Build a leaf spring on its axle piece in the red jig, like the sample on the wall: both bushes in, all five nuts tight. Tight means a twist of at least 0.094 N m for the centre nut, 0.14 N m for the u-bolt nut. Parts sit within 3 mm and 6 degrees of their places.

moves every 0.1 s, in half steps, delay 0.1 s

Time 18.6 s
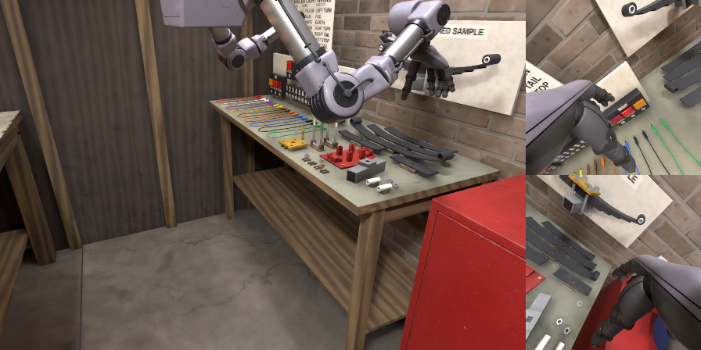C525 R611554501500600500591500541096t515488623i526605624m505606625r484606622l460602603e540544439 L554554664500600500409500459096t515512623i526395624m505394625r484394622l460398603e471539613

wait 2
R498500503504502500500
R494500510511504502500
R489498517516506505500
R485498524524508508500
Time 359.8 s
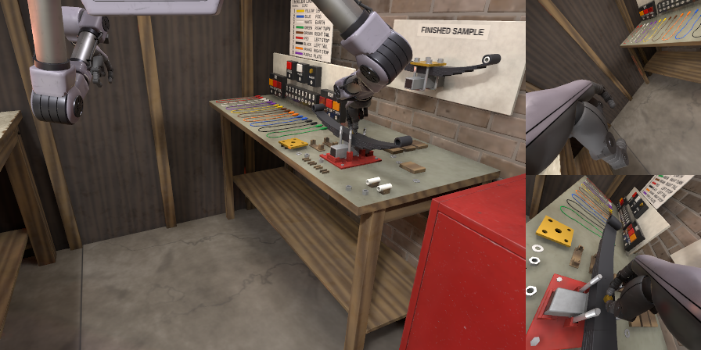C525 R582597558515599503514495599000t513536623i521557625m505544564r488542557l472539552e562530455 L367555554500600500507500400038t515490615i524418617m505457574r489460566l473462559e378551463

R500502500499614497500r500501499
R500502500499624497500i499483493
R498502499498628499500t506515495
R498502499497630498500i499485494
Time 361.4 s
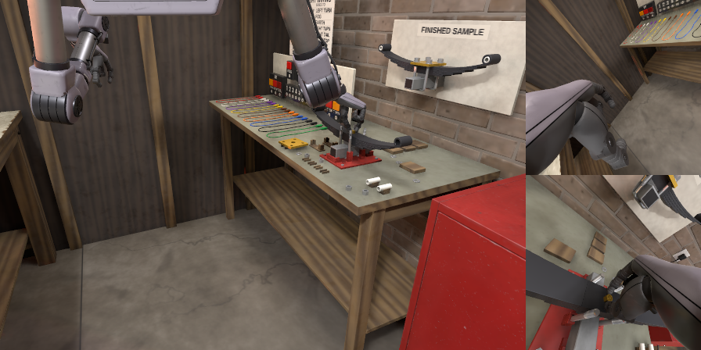C525 R582597558509599487597494524005t514533624i522560626m505545564r488543557l472540552e539544477 L367555554500600500507500400038t515490615i524418617m505457574r489460566l473462559e378551463

R500502496500372500500t499496500
R499500497501380503500
R499500497501390503500
R499500497502398501500
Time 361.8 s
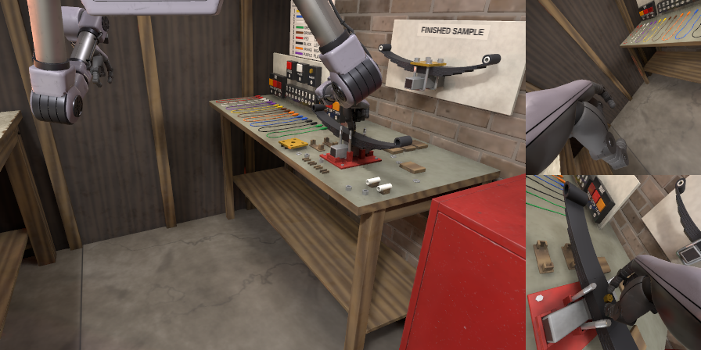C525 R582597558516599498543495590010t513530623i522563625m505545564r488543557l472540552e557535457 L367555554500600500507500400038t515490615i524418617m505457574r489460566l473462559e378551463

R500502500502412501500t502499501m500498509r500497508l501497507
R503502499501424503500t502504500i500496499m500498510r500497509
R503502499499430502500t502508499i499491498m500499505r500499505l500499504
R504504498500430500500t502515496i499486495m500501498r500501498l500501498
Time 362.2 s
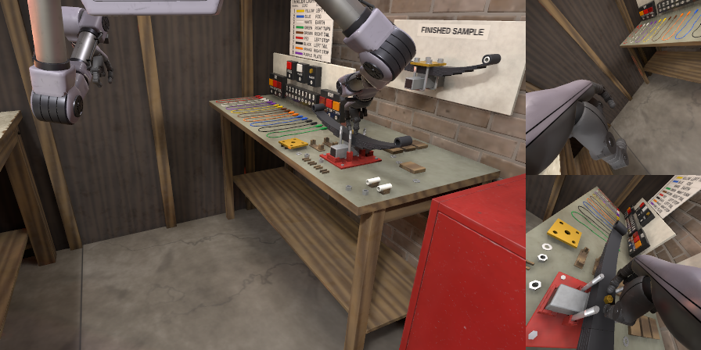C525 R582597558513599509475495597007t515530624i522561625m505543572r489540564l473537558e573519457 L367555554500600500507500400038t515490615i524418617m505457574r489460566l473462559e378551463

R500504500500428500500t500499501i500502501m500500502r500500502l500500502
R502502501501426503500t499499502i500501502
R499500502501426503500t500503500i500496499m500500503r500499503l500499502
R497502501501446503500t502520493i498479491m500500498r500501498l500500498
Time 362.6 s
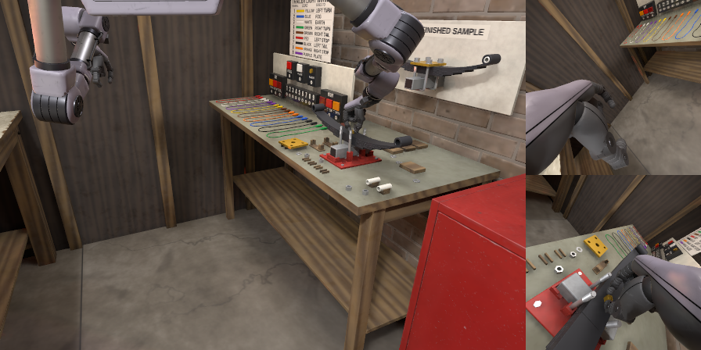C525 R583597559507599514432495573003t515533624i522560626m505543574r489540566l473538559e575516468 L367555554500600500507500400038t515490615i524418617m505457574r489460566l473462559e378551463

R496502500502472501500t503531486i497468483r500500497
Rt502523491i498478490m500500497r500500497l500500497
R500502500500498500500t503517493i499484492m500500497r500500497
Rt504513495i499485493m500500497l500500498
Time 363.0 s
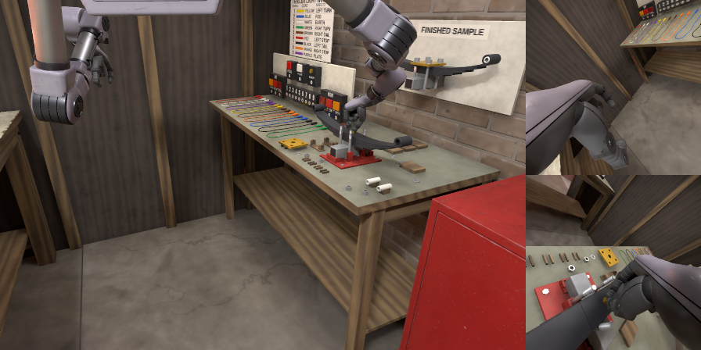C525 R582596559504599516420494559000t513542621i521552624m505543571r489540563l473538556e575516471 L368555554500600500507500400038t515490615i524418617m505457574r489460566l473462559e378551463

Rt504509497i499488494m500500497r500500497l500500498
Rt503506498i499491496m500500497r500501497l500500498
Rt503503499i499494497m500500497l500501498
Rt503500501i500497499m500500497r500501497l500501498
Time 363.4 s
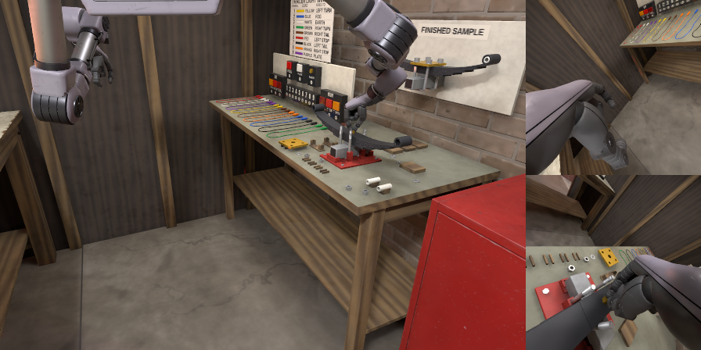C525 R582596559504599515420494559000t513542621i521552624m505543567r488541559l473538554e575516471 L367555554500600500507500400038t515490615i524418617m505457574r489460566l473462559e378551463

R500510500500522500500t503499501i500498499m500500497r500501498
R501512498500550500500t503501500i500497498m500501498r500501498l500501498
R499514494500568500500i500497499r500501499
R499514494500574500500t501501500i499496498m500501499l500501499
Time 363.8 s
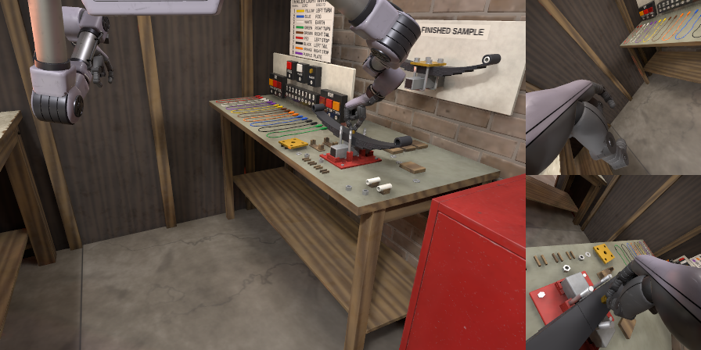C525 R583596559507599514435494576000t514542622i521553624m505544563r488542556l473539552e576514464 L367555554500600500507500400038t515490615i524418617m505457574r489460566l473462559e378551463

R496512495500570500500t502506498i499490496m500501500l500501500
R496512495500568500500t502509497i499488495
R496512495501568498500t503509497
R497512493501576498500t504508497i499490495
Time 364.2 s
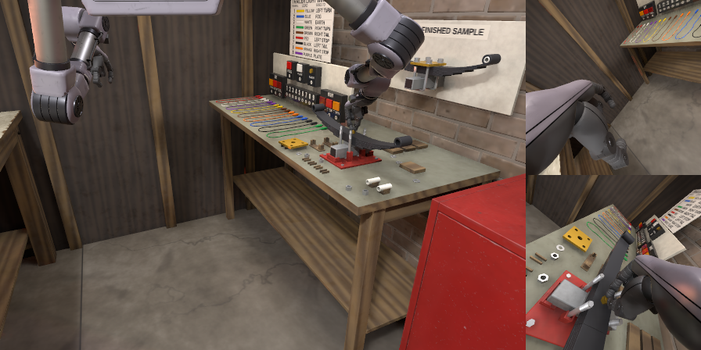C525 R583596559513599508479495598000t512542622i521551623m505545563r488543556l472540551e571522456 L367555554500600500507500400038t515490615i524418617m505457574r489460566l473462559e378551463

R497512493501588498500t505506498i500492497m500500499
R497512493500598500500t505503499i500496498
R497512493498610499500t505501500i500498499
R496512495498620499500t505500500
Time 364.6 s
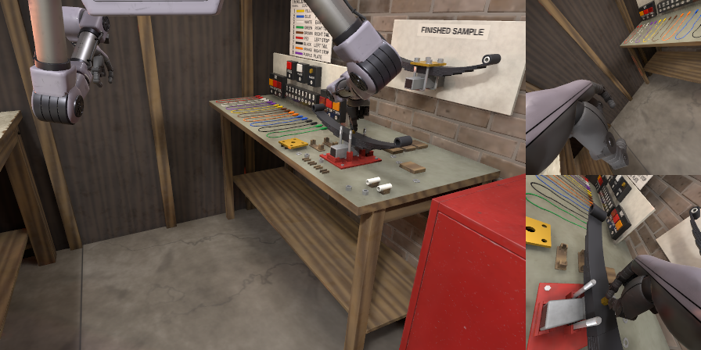C525 R583596559515599501531494595000t511542622i521550623m505545563r488543556l472540551e561532455 L368555554500600500507500400038t515490615i524418617m505457574r489460566l473462559e378551463

R494512494498626499500
R492510495497628501500t505504499i500495499
R492510495497628501500t505508497i500492497
R493512496497626501500t505511496i499490496
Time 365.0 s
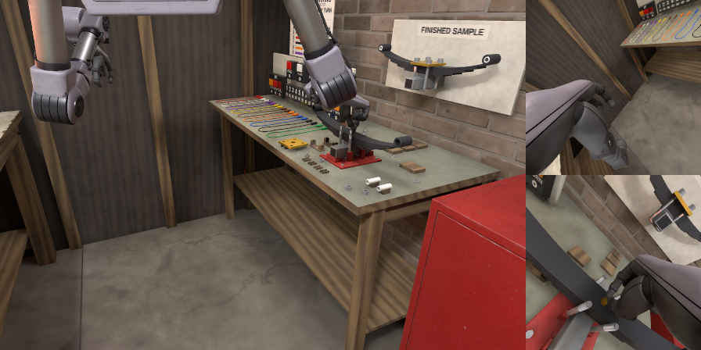C525 R583596558509599489596494527000t512540622i521551623m505545562r488543556l472540551e539544479 L367555554500600500507500400038t515490615i524418617m505457574r489460566l473462559e378551463

R492512497497628501500t505510497i499492496
R490510501497618501500t506508497i500494497
R487508501497576501500t506503499i500499499m500499503r500499502l500499501
R486508503496526502500t507494502i501508502m500498507r500498506l500498505
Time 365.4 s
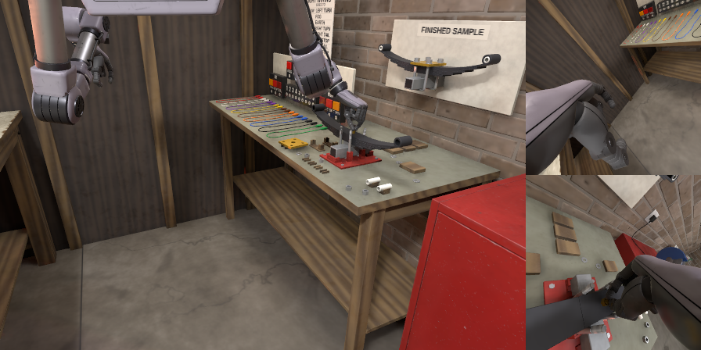C525 R583596557498599485584494445000t508542621i521549622m505545562r488543556l472540551e534537503 L368555554500600500507500400038t515490615i524418617m505457574r489460566l473462559e378551463

R490510501499458502500t503489503i501512503m500500508r500498506l501498506
R492512497499406502500t503488503i501512503m500501507r500499506
R495510492497380501500t502488502i501511502m500500506r500499505l500500504
R499502497500374500500t502495501l500500503
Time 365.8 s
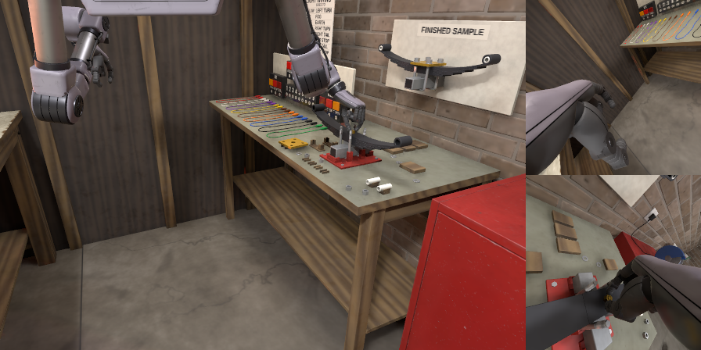C525 R581597558503599484598494480007t514532624i522563625m505544571r489540563l473538557e535543488 L367555554500600500507500400038t515490615i524418617m505457574r489460566l473462559e378551463

R500502500500374500500t500496500i500501500
R499504497500370500500i500498500
R502504497500370500500
R502502494502374501500
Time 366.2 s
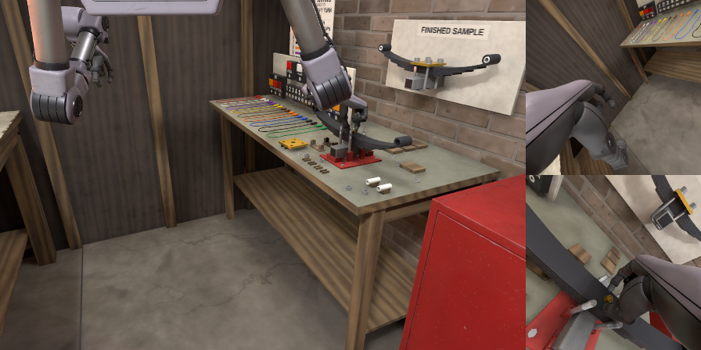C525 R582597559514599492577494564011t516529624i522565626m505543574r489540566l473538560e549540463 L367555554500600500507500400038t515490615i524418617m505457574r489460566l473462559e378551463

R499502494502384501500t499499501i500499500
R499502497501392503500
R501502498501404503500
R505502496502418501500
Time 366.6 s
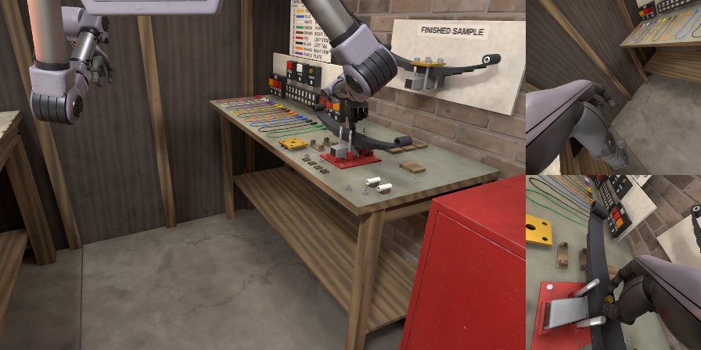C525 R582597559516599503508495600010t515529624i522564626m505543574r489540566l473538560e566526455 L367555554500600500507500400038t515490615i524418617m505457574r489460566l473462559e378551463

R503504495502426501500
R504504498502428501500t499499501i500499500
R503504499499428502500t499503500i499495500
R501504498499428502500t499504500
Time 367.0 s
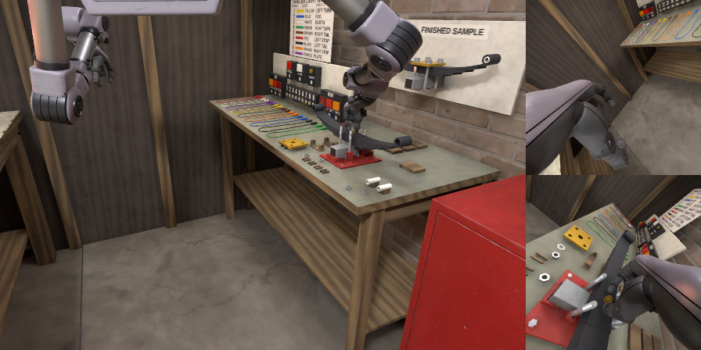C525 R582597559512599510462495592008t516531624i522563626m505543574r489540566l473538560e574518459 L367555554500600500507500400038t515490615i524418617m505457574r489460566l473462559e378551463

R498502499501428503500t499504500i499495500
R497502501502436504500t500510497i499490496m500500499r500500499l500500499
R497502501502460501500t502521492i498479490m500500497r500500497l500500497
R497502501t503526489i498475487
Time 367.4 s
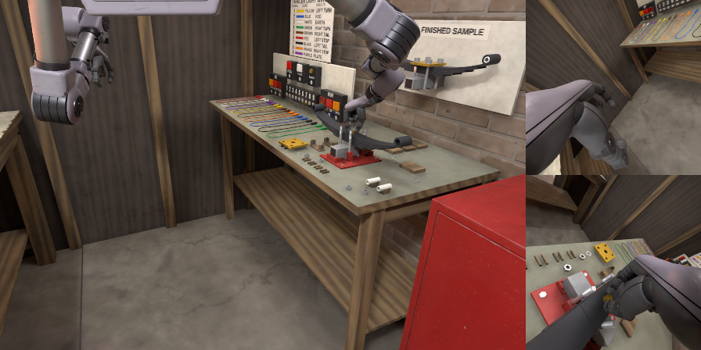C525 R582597559505599515421494561002t516534624i521558625m505543574r489540565l473538559e575517471 L367555554500600500507500400038t515490615i524418617m505457574r489460566l473462559e378551463

Rt502519493i499483492m500500497r500500497
R499500502502510501500t503521492i498481491m500500497r500500497l500500498
R500500504500538500500t503517493m500500497l500500498
R501500503500562500500i499485493m500500497r500500497l500500498
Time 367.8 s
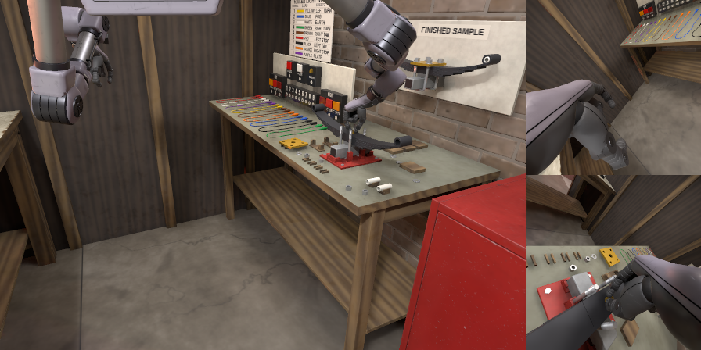C525 R582597558505599515423494563000t514538623i521553623m505543570r489540561l473538556e575516468 L367555554500600500507500400038t515490615i524418617m505457574r489460566l473462559e378551463

R501502503501570498500t503516493m500500497r500501497l500500498
R501500503503570499500t504515494i499486493m500500497l500501498
R501500503503570499500t505513495i499487494m500500497r500501498l500501498
R502500504503568499500i499488494m500500497r500501498l500501498
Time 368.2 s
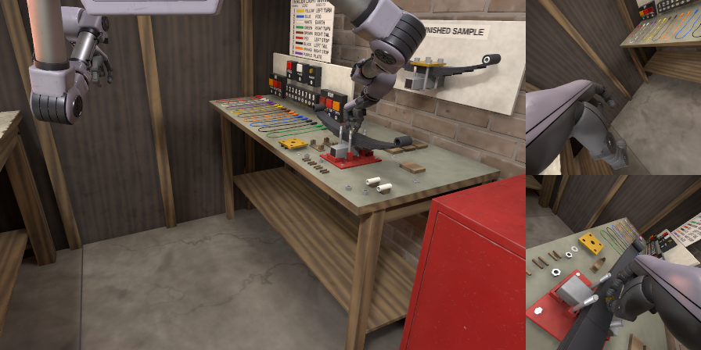C525 R582597558511599510462495592000t512539622i521554624m505544566r488541558l473538554e573518457 L367555554500600500507500400038t515490615i524418617m505457574r489460566l473462559e378551463

R502500504501570498500t506512496l500501498
R502500504501580498500t507512496i499489495m500501498r500501499
R505500503500592496500t507513496i499488495r500502499l500501499
R508502503500604496500t505515495i499487494m500501499
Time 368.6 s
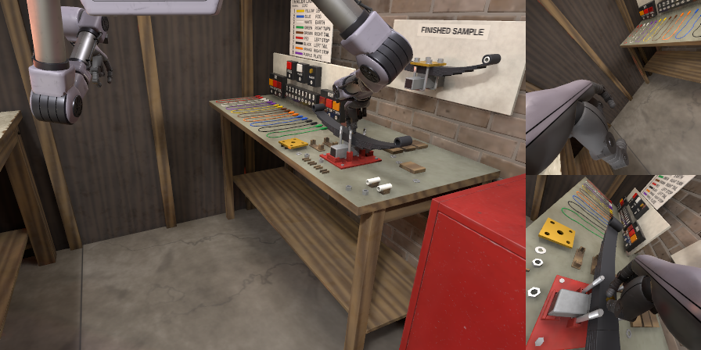C525 R581597558514599503515495599000t515539622i521553623m505544563r488542556l472539551e562530454 L367555554500600500507500400038t515490615i524418617m505457574r489460566l473462559e378551463

R511502502499614497500t501514495i499486494
R513502499498622496500
R512502496498626496500t500512496i499490496
R511502493497630498500t501507498i500496499
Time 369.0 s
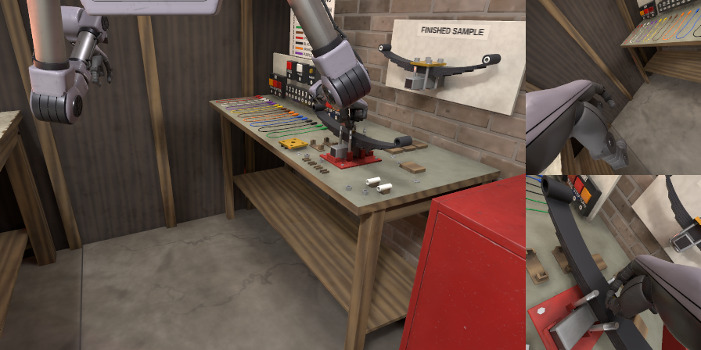C525 R581597559512599494574495567000t516541622i521550622m505545563r488543556l472540551e548541464 L367555554500600500507500400038t515490615i524418617m505457574r489460566l473462559e378551463

R508502491497626498500t500501500i500503501m500500502r500499502l500500501
R508502491494628498500t501501500m500500503r500499503l500499502
R506504490494628498500
R505502489496602500500i501506503m500499502r500499502
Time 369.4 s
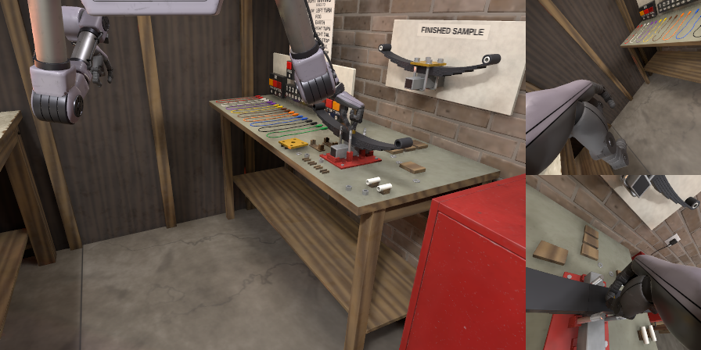C525 R581597559500599486596496471000t514539623i520545620m505545565r488542558l472539552e534540498 L367555555500600500507500400038t515490615i524418617m505457574r489460566l473462559e378551463

R503504488497554498500t502498500i501512505m500499504r500498504l500499503
Rt502493501i502517506m500500506r500499505l500499505
Rt502492501i502519506m500500506r500499506
Ri502523507m500500506r500499505l500499504
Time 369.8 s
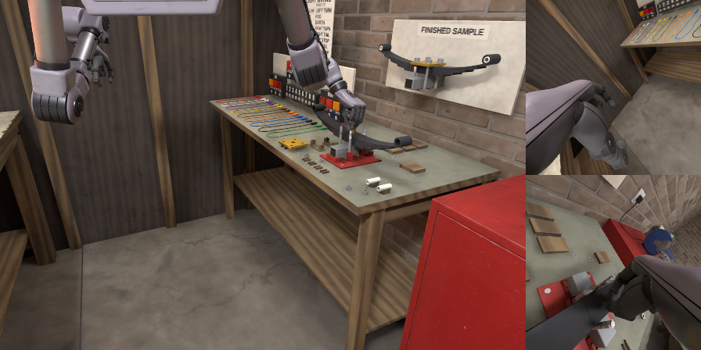C525 R581596559496599486580495440000t513535624i520544620m505544569r489541561l473538555e533536505 L367555554500600500507500400038t515490615i524418617m505457574r489460566l473462559e378551463

Ri502526507
Ri502529507m500500502
R502504489i503530507
R498488492i501516503
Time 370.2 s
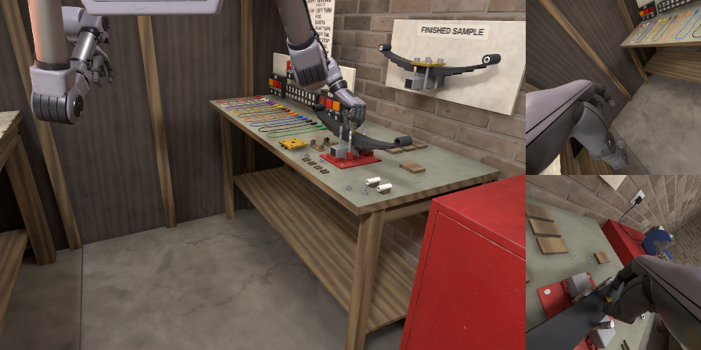C525 R582596558496599485580494440011t515530624i522568626m505544574r489540566l473537559e533537505 L367555554500600500507500400038t515490615i524418617m505457574r489460566l473462559e378551463

R501466503i500496500
R503474502i499489499
R502490501i499489498
Ri499494499
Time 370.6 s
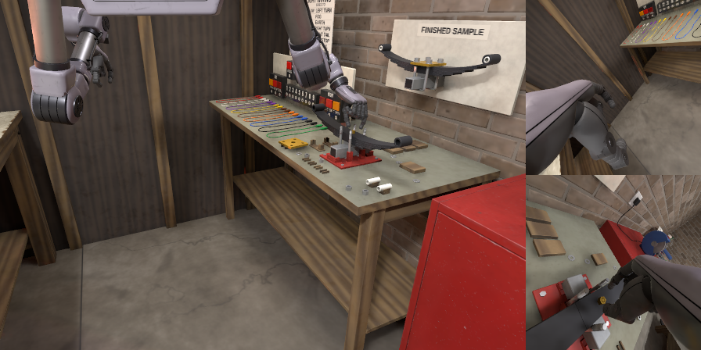C525 R582592558496599485580494440013t515529625i523570627m505544574r489540566l473537559e535537504 L367555554500600500507500400038t515490615i524418617m505457574r489460566l473462559e378551463

hold
R500500500
Ri500499500
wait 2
R500490500
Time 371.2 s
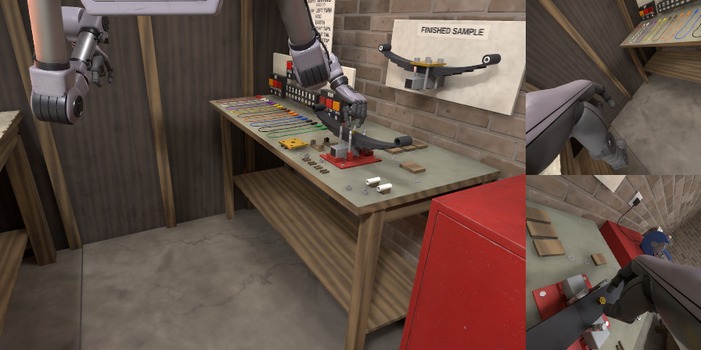C525 R582592558496599485580494440009t515530625i522564626m505544574r489540566l473537559e535537504 L367555554500600500507500400038t515490615i524418617m505457574r489460566l473462559e378551463

R500484500
R500486500
hold
hold
